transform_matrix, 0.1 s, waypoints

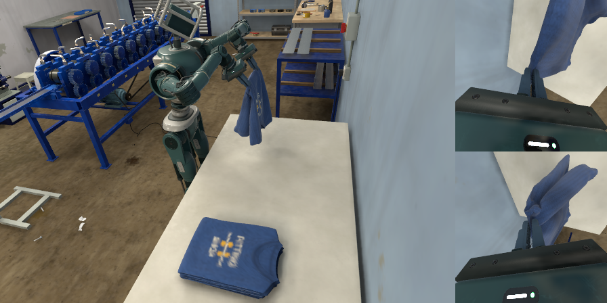R 420 -105 1243, 54 27 -79, -83 0 -56, 6. L 427 92 1247, 57 -9 -82, -82 0 -57, 5. Base. Camera 732 -1441 1817, -26 77 -58, 96 27 -7
right matrix: 0.154 -0.825 0.544 0.420 -0.962 0.001 0.275 -0.105 -0.227 -0.565 -0.793 1.243; gripper: 0.006
left matrix: -0.050 -0.821 0.568 0.427 -0.996 -0.001 -0.089 0.092 0.074 -0.571 -0.818 1.247; gripper: 0.005
base: 0.000 0.000 0.000

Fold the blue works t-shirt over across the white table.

right gripper: 0.007
left matrix: -0.049 -0.821 0.569 0.427 -0.996 -0.003 -0.090 0.092 0.075 -0.571 -0.817 1.247; gripper: 0.000
base: 0.000 -0.001 0.000
